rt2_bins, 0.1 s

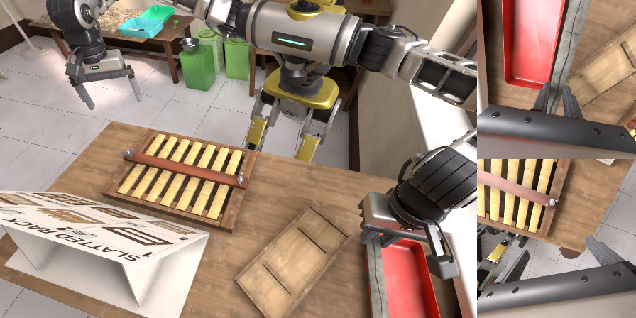R 468 -344 173, 0 -1 -100, 70 -71 1, 110. L 481 341 98, -1 0 -100, 27 -96 0, 25. Base. Camera 754 202 553, -54 -32 -77, -49 87 -2

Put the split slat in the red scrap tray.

0 128 128 128 128 128 128 0 132 139 127 128 128 128 211 128 128 128
